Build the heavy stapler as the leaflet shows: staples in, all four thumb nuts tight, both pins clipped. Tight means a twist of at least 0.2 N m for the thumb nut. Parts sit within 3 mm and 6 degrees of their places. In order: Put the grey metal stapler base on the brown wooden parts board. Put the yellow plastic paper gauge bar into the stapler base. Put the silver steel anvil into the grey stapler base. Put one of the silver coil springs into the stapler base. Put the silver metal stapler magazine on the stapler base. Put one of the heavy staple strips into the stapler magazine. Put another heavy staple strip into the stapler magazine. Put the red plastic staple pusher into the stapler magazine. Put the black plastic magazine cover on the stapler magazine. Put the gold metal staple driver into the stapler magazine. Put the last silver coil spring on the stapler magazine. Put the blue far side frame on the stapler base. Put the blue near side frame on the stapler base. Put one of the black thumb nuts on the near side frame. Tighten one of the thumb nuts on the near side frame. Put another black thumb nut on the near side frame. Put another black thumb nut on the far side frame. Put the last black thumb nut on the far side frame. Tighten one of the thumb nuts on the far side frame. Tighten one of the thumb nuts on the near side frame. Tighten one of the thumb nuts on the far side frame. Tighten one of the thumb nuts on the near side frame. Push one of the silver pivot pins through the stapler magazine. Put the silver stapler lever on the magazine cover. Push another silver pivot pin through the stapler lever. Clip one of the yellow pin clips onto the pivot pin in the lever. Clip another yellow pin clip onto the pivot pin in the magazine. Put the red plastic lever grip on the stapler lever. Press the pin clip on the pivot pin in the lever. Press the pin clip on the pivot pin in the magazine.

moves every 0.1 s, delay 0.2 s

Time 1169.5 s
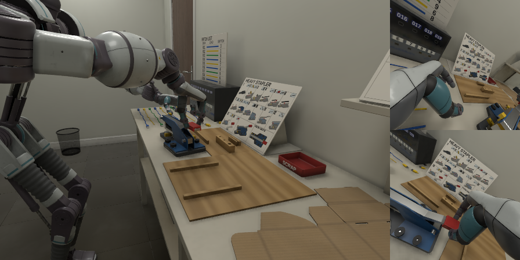C517 R501561478501600501589499545015t521533653i523583654m509555579e416495368 L480573581528544415405500469034t521480653i521405654m509445593e355515686

R500502500
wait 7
Rt500504499i501495499
Rt500501500i500499500
R500501500t500499500i500501500
hold
Rt500499500i500501500
Rt500499500i500501500
Rt500496500i499504500
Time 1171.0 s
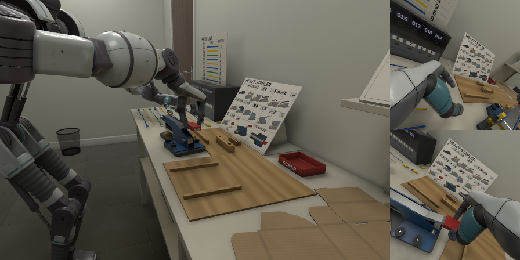C517 R501561478501600501589499545018t521532653i523584654m509555579e416495368 L480573581528544415405500469034t521480653i521405654m509445593e355515686

Rt500491500i499509500m500499506
Rt500489500i499510500m500500507
Rm500501509
Rm500500507
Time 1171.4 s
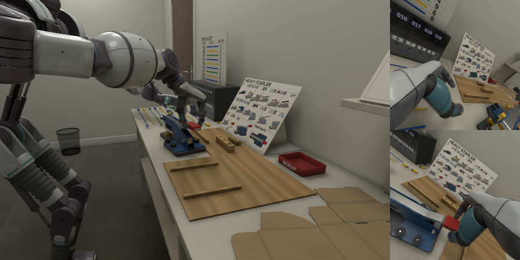C517 R501561478501600501589499545026t521526653i522591655m509555582e416495368 L480573581528544415405500469034t521480653i521405654m509445593e355515686

Rm500499506
Rm500499504
hold
hold
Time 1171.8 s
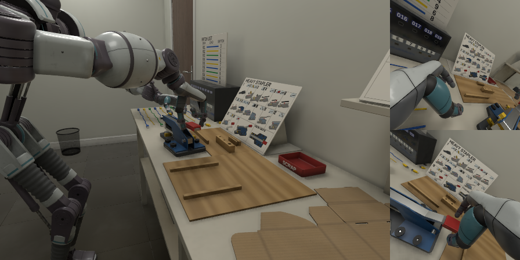C517 R501561478501600501589499545034t521520653i522596655m509554591e416495368 L480573581528544415405500469034t521480653i521405654m509445593e355515686

R500499500m500500501
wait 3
R501500500
hold
hold
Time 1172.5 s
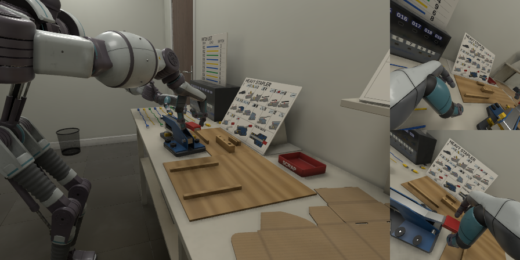C517 R501561478501600501589499545035t521520653i522596655m509554593e416495368 L480573581528544415405500469034t521480653i521405654m509445593e355515686

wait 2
R499499500
R499498500
R500495500
R500494500
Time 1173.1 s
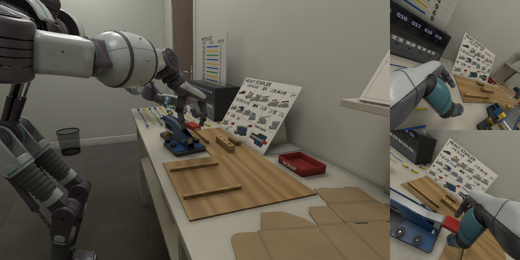C517 R501561478501600501589499545035t521520653i522596655m509554593e416495368 L480573581528544415405500469034t521480653i521405654m509445593e355515686

R500492500
R499492500e501494499
R500492499
R500492499
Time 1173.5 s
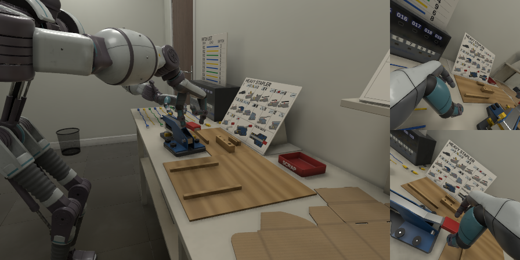C517 R501558478501600501589499545035t521520653i522596655m509554593e416494368 L480573581528544415405500469034t521480653i521405654m509445593e355515686

R501490500
R500489500
R498485499
R496481498
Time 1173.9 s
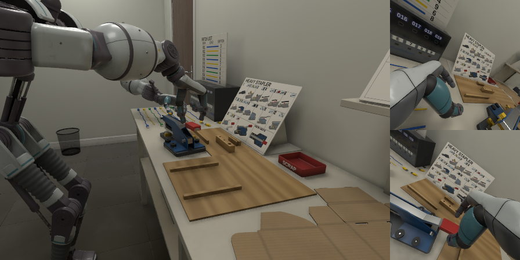C517 R502554478501600501589499545035t521520653i522596655m509554593e416492367 L480573581528544415405500469034t521480653i521405654m509445593e355515686

R496480498
R496482498
R497487498
R498492499
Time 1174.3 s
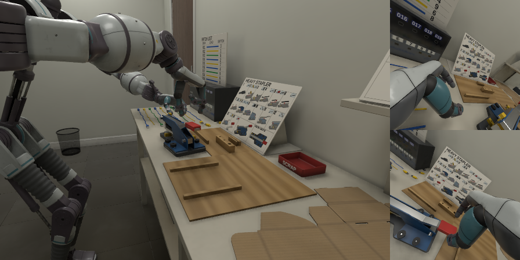C517 R500547477501600501589498545035t521520653i522596655m509554593e415490366 L480573581528544415405500469034t521480653i521405654m509445593e355515686

R499496499
hold
hold
hold
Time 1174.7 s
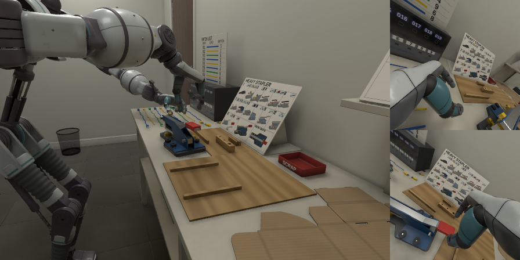C517 R499544476501600501589499545035t521520653i522596655m509554593e414489366 L480573581528544415405500469034t521480653i521405654m509445593e355515686

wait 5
R499499498500501500500t500497500i500504500 L500497500t500502500i500497500
R497498496t500493500i500507500 L500494501t500506500i500494500
R493495491500502500500t500490500i500510500 L500488502t500509500i500491500
R491493487500502500500t500489500i500511500 L500484502t500511500i500489500
R489491484500503500500t500489500i500511500 L500479502t500512500i500489500
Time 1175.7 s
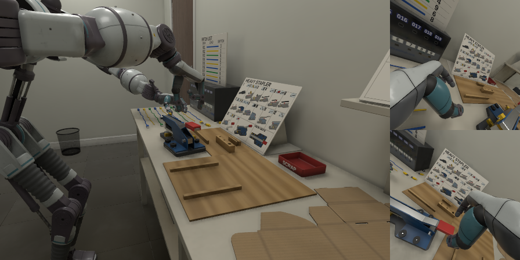C517 R499543475501600501590499544041t521516653i521600655m509554593e414488365 L480572582528544415405500469040t521483653i521401655m509445593e355514686

R489492483500503501500t500488500i500511500 L499479503t500512500i500489500
R489492483500503501500t500488500i500511500 L498478504t500512500i500489500
R489492483499503501500t500488500i500511500 L497479505t500511500i500489500
R488492482499503500500t500489500i500510499 L498479507t500511500i500491500
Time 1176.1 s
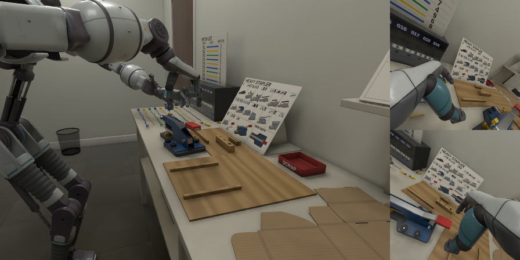C517 R494540469501600502591499541062t521502653i521614655m509554593e407486361 L480564583528544415405500469061t521497653i521387655m509445593e355508688

R489492482500503500500t500490499i500509498 L498479507t500511498i500490498
R489492481500503501500 L498479507
R489492482500503501500 L497479508
R490492482 L497480509t501502500
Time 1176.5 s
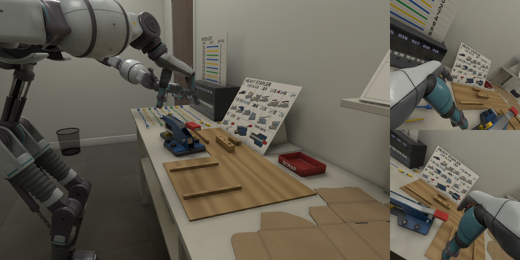C517 R489537462501600501593499537082t521488652i521627654m509554593e399483357 L479555585528544415405500469081t521511652i521374654m509445593e353501690

R490492483499503500500 L496480510
R490492484499503500500 L496481510
R490492485500503501500 L497481510
R493494488500502501500 L497482509
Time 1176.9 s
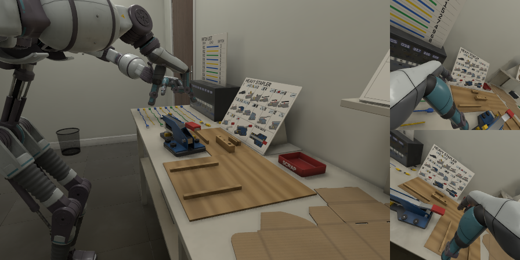C517 R485533455500600500594500533085t521486652i521629653m509554593e390480354 L478547589528544415405500469084t522514652i521375654m509445593e350494692

R495496492 L496483508
L497487506
L498492504
hold
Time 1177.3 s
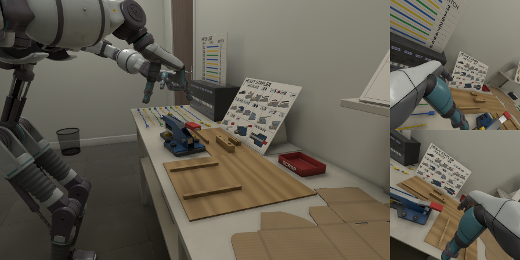C517 R482531450500600500595500531085t521486652i521629653m509554593e384478352 L476540593528544415405500469083t522514652i521375654m509445593e346487693

hold
hold
hold
L500499500
L500499499
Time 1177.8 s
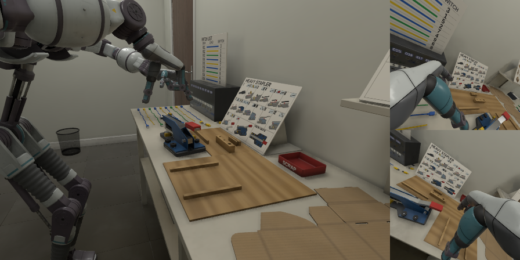C517 R482531450499600500595500531085t521486652i521629653m509554593e384478352 L476539593528544415405500469083t522514652i521375654m509445593e345486693

hold
hold
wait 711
R499501505t500505501i500499500
R499502513t500509501i500496501
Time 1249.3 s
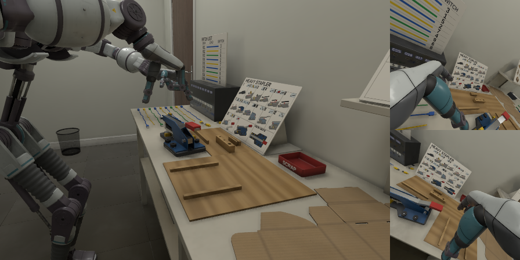C517 R482531450499600500595500531085t521486652i521629653m509554593e384478352 L476538593528544415405500469083t522514652i521375654m509445593e345486693

R499505526500498500500t500511501i500493502
R499507536t500511500i500491501e531507510
R499509544500497500500t500511500i500489501
R498508546500497500500t500511500i500489500
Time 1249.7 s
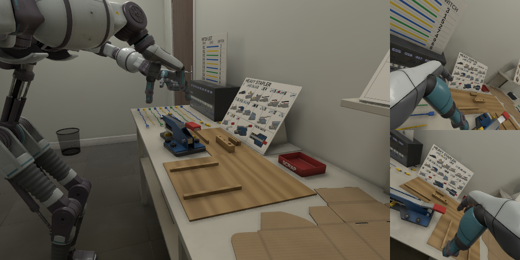C517 R482532457500600500595500532073t521496653i521624654m509554593e388479354 L476538593528544415405500469083t522514652i521375654m509445593e345486693

R497510546500497500500t500511500i500490500
R497508546500497499500t500512500i500489500e542512521
R497508547500497500500t500512500i500489500 Le501498500
R498507547500497500500t500511500i500489500
